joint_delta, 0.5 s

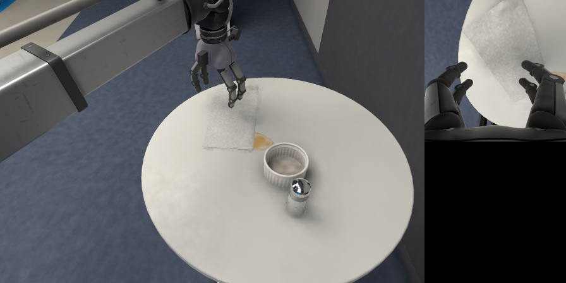R joints -53 213 205 2 -90 91, 590 718 55, -2 2 -100, 79 -62 -3, 96, tips 18 -57 147, 18 55 147, -18 55 147, -18 -53 147. Torso joints 721. Camera 629 147 492, -9 67 -74, 99 2 -10

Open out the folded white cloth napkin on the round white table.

R509491492494489188466t500514500i500477500m500478500r500522500
